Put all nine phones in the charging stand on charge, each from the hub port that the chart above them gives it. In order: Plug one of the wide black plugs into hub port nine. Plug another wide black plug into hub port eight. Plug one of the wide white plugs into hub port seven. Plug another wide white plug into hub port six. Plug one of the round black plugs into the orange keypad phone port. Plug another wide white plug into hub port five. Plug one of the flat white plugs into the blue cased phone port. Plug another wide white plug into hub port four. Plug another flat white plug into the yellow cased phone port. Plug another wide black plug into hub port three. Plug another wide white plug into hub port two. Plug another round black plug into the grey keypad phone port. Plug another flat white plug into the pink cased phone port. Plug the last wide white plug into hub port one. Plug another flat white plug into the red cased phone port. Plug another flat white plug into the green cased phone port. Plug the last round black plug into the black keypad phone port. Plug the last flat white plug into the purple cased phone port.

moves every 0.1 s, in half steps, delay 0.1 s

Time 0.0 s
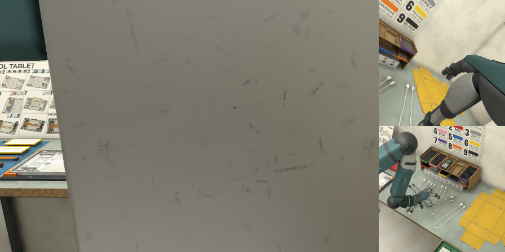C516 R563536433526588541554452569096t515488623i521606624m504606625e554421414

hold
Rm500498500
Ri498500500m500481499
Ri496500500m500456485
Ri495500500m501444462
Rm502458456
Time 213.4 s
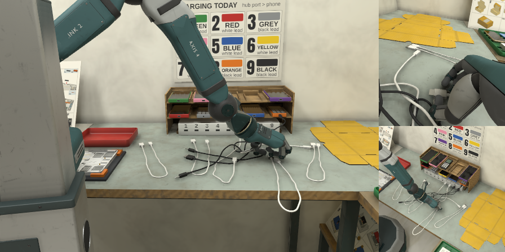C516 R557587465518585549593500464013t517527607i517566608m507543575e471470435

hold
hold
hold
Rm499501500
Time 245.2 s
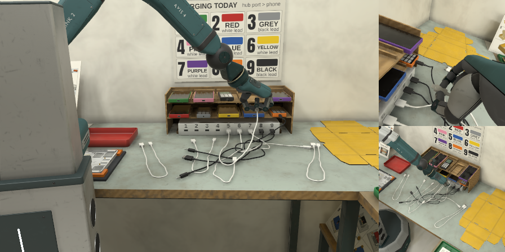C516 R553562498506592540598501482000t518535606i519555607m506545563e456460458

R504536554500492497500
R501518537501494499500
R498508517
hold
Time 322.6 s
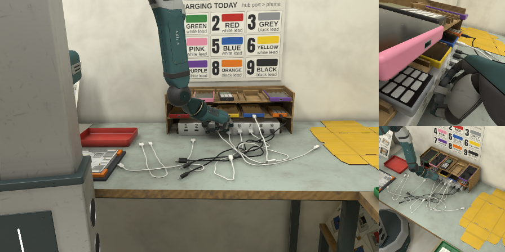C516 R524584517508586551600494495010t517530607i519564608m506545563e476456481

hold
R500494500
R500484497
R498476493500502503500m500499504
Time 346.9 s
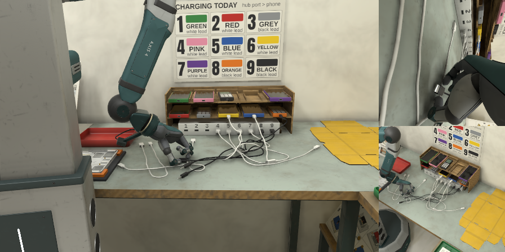C516 R495587460551578464558500581016t517525606i517568607m506544574e485461462

R501504501499498501500i500495500
Rt500502500
R499504501t500498500i500500501
Rt500506497i501493497m500500499
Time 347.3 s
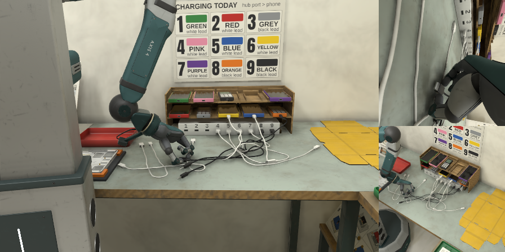C516 R496587461552578464558500582010t518529606i518565607m506544574e485461463

Rt501514493i502486493m500500497
Rt502519491i504482490
Rt500499501i500499501m500500501
Rt501505499i501494498m500499500
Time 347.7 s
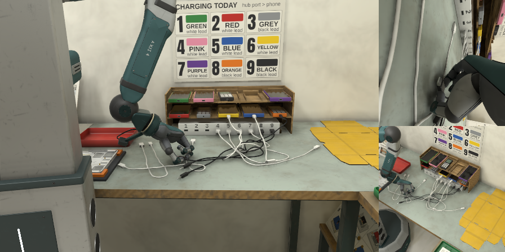C516 R496587461552578464557500582004t518534604i518561606m506544572e485461463

Rt501510496i502489495m500500497
Rm500500497
Rt501508496i502489496m500500497
Rt501507497i502491497m500500497
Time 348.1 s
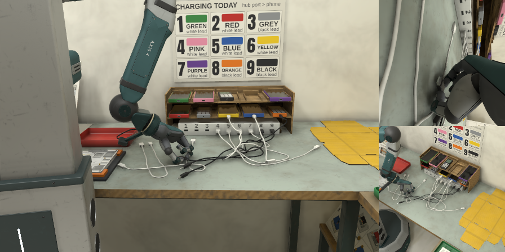C516 R496587461552578464557500582003t518535605i518561606m506543570e485461463

Rt500505498i501492497
R499502499t500504499i501493498m500500497
R497498503t500503499i501494498m500500497
R499492507500500503500t500502500i501495499
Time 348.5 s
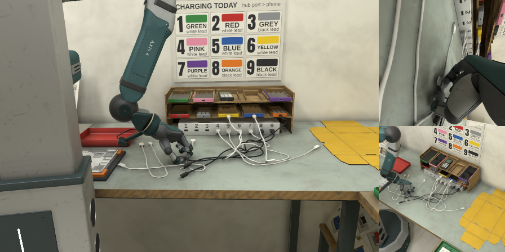C516 R496587461552578464557500582003t518535605i518561607m506543567e485461463

R502492513502500504500i501496499m500501498
R503494517503500506500t500502500i500497499
R505496518503500506500t500501500m500501501
R508498521504500504500i500498499m500500503
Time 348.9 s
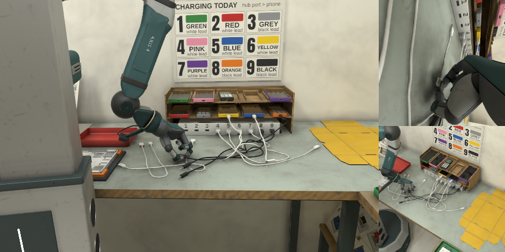C516 R496586463550579465557500582004t518533606i518561608m506544564e484457464

R508500524506500505500t500501500m500499504
R509500525504500507500i500499500m500499504
R509500528506500508500t500501500m500500504
R511500529506502508500
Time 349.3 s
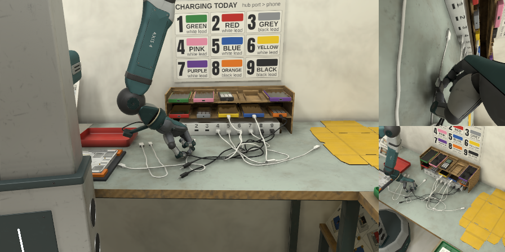C516 R498586468546583468557500582005t518533607i518561608m506543568e482455467

R514500532507504513500t500501499m500500503
R515498533509508514500
R518498533512512514500m500500502
R521500533515516517500
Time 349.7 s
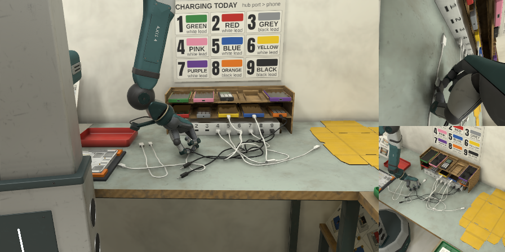C516 R501586475538588471560500580005t518532606i518561608m506543571e479450470

R525500532515520519500
R524500530518522519500m500500501
R525500529519526518500
R526502527519528518500
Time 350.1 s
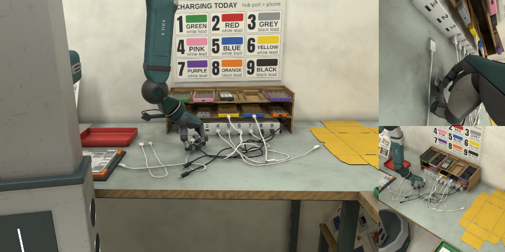C516 R505586482522595478571500571005t518533606i518561608m506543572e477447471

R528502523519528515500
R528502520519528512500
R526504516517528511500
R520508514516526509500
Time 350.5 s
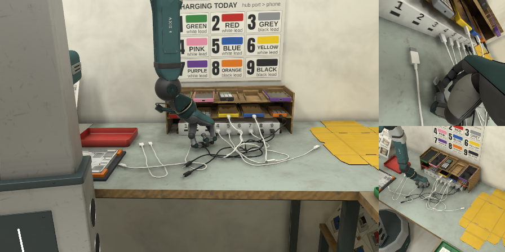C516 R511587487507599489584500554005t518533606i518561608m506543573e477447471

R512510508514522508500
R506508503511518505500
R501506501
hold
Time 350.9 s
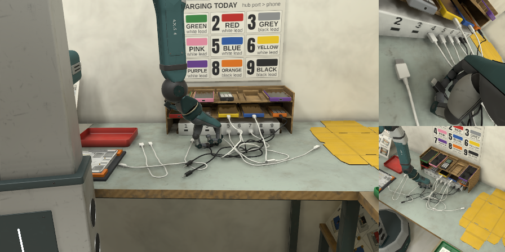C516 R513589489500600499592500539004t518532606i518560607m506543573e478448471

R500504500500500500500
hold
Rt500501500
R500504503t500501500
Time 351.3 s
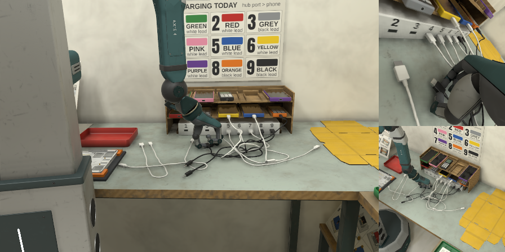C516 R513589490500600500593500538004t518532606i518560607m506543573e478449471

Rt500499500
R500504503
R499504501501502501500
R497504500507512504500
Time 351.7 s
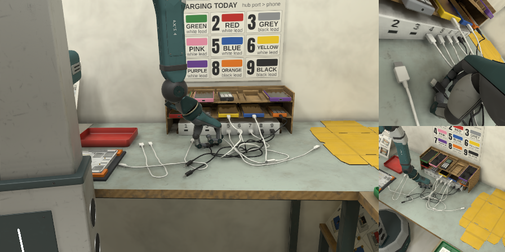C516 R513589490500600500593500538005t517532606i518560607m506543573e478449471

R499504499514522505500
R499504499519528507500t500501500
R499504499520528505500i500501500
R500504497519528504500
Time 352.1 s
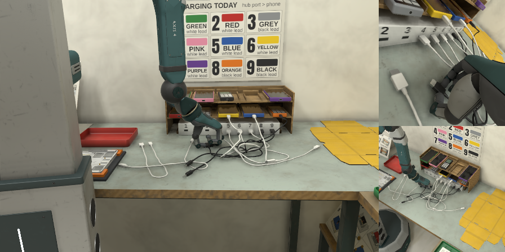C516 R513589491497599510597500524005t517531606i518560607m506543573e478449471

R500504497520526502500
R499504499520526502500
R499504499521524501500i500499499
R499504499520524499500t501499501
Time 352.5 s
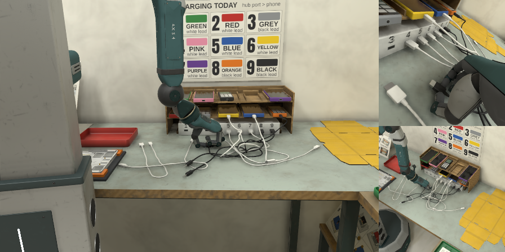C516 R513589491499597526600500504005t517533606i518561607m506543573e479451470

R499504499520522499500
R499506499521522498500
R499506499520520497500i500498500
R499506499520518497500
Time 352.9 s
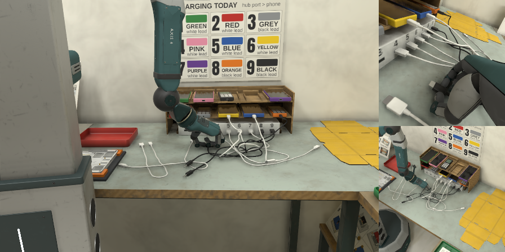C516 R513589492505591541599500487005t518532606i518561607m506543573e480454470

R499506499521518495500
R499506499520516494500t500499501
R499506499518514495500
hold
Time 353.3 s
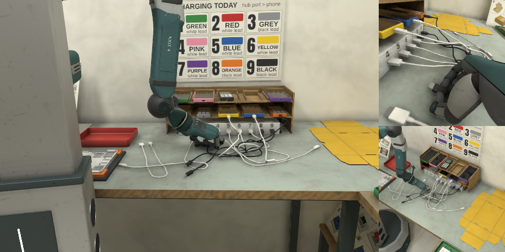C516 R514588492514584553597500474005t518532606i518560607m506543573e482458470

Rt499499501
hold
hold
hold
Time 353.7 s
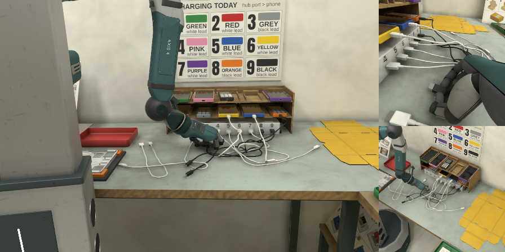C516 R514588492517581556596500471005t518532606i518560607m506543573e482460470

Rt499502500i500498500m500500501
Rt500510496i501492496m500500499
Rt501517492i503485492m500500497
Rt502520489i504483489
R499506499500500500500m500500497
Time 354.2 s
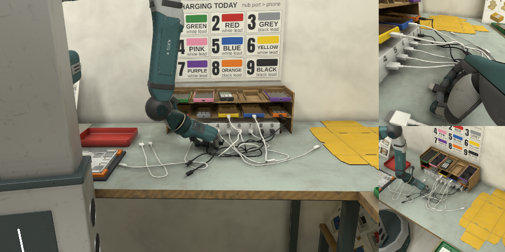C516 R514588492517581556596500471004t518533606i518560607m506543572e482460470

Ri504482489m500500497
Rm500500497
Rm500500497
hold
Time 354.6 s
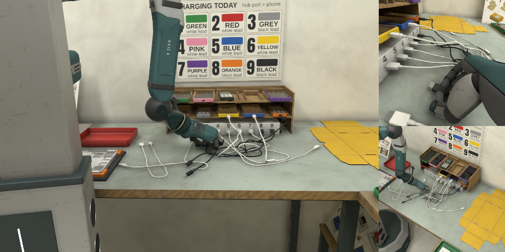C516 R514588492517581556596500471003t519533606i518559607m506543567e482460470

Rm500500497
hold
R497504503
R498494511500498500500m500501498
R498484523499494501500
R500480535496488502500
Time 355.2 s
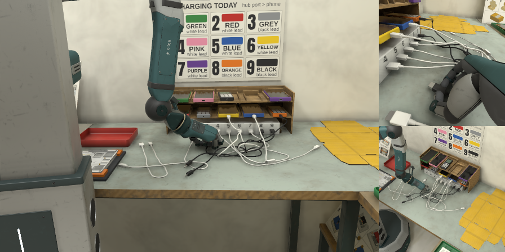C516 R514588493517581556596500471003t519533606i518559607m507544564e482459471

R498480542490484502500
R499482554487478502500
R499486562486476503500
R499500557489480503500
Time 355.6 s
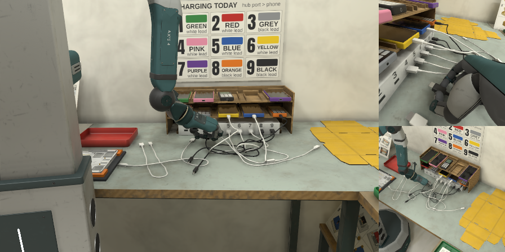C516 R514584501510585552598500483004t519533606i518559607m507545563e478453475

R500510544494486500500
R501510525497492500500
hold
Rt501521488i504481489
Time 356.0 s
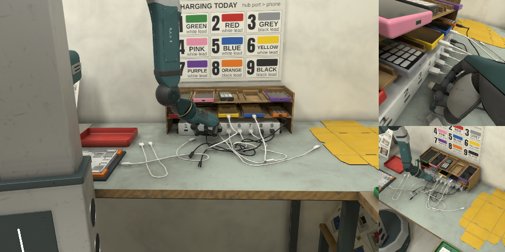C516 R514585511503588548600500494004t519533606i518559607m507545563e476453480

hold
hold
R500500506498494496500
R499498510495490490500
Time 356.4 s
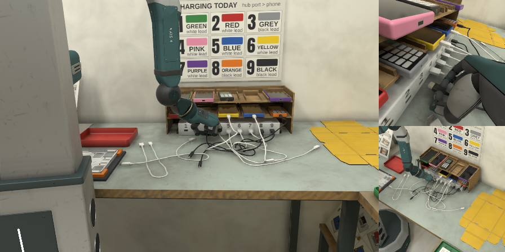C516 R514585511503588548600500494003t519534607i518559608m507545563e475453480

R499498513495488490500
R499498513496490493500
R499500510
R500500506
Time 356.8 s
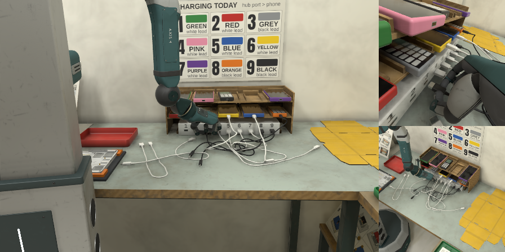C516 R514585513505589545600494501003t519534607i518559608m507545563e475453481

hold
R501500501
hold
R501500501500498497500
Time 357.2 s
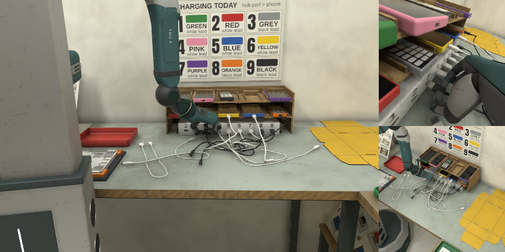C516 R514585513505589545600494502003t519534607i518559608m507545563e475454482

R501500501498498496500
R502500504500498497500
R500500508
R502500513500498500500
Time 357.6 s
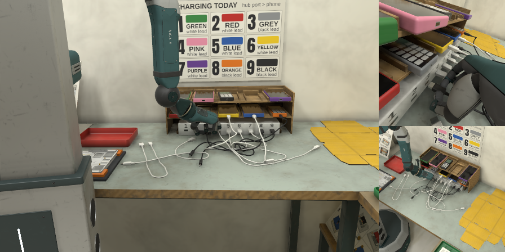C516 R514585513506589545600492503003t519534607i518559608m507545563e475454482

R503500514
R502500518499496499500
R503500520
R503502520
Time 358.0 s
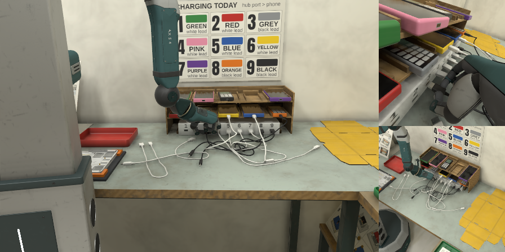C516 R513584514506589545600492503003t519533607i518559608m507545563e475454482

R505502518
hold
R502500510499498501500
hold
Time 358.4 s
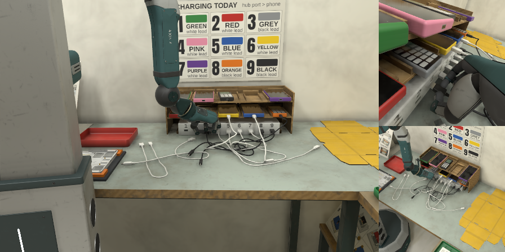C516 R514585515506589545600491504003t518534607i518559608m507545563e474454483

R503502508
Rt503521487i504481487
hold
hold
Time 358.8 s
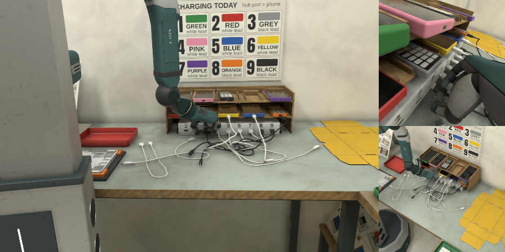C516 R514585516506589545600492504003t518534607i518559608m507545563e474454483

hold
hold
R503502500500500500500
R503502494
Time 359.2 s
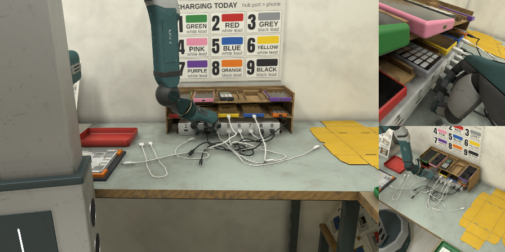C516 R514585516505589545600492504003t518534607i518559608m507545563e474454483

R501502487499502501500
R499502483499502501500
hold
hold
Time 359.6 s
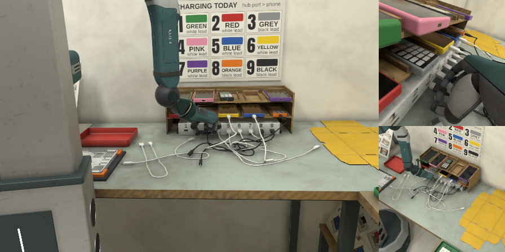C516 R514585513506589545600491503003t518534607i519559608m507545563e475454482

hold
R502500504499498501500
R502500507496496502500
R502500510496496502500
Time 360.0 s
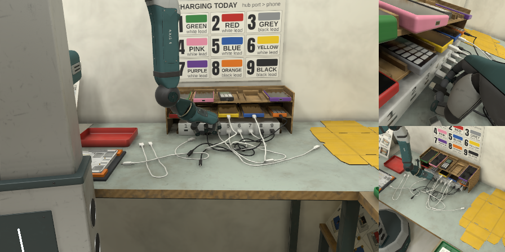C516 R514585513506590544600492503003t518534607i519559608m507545563e475454482

R502500513
R502500513500498500500
R499500513500498500500
R499500513
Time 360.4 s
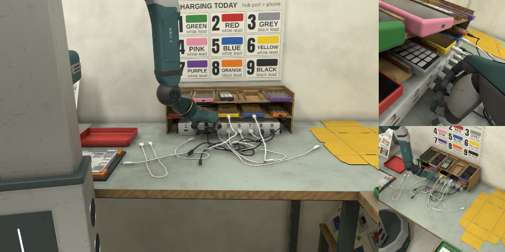C516 R514585515505590543600492506003t518534607i519559608m507545563e474453482

R500500511499498501500
R500500511
R500500511
hold
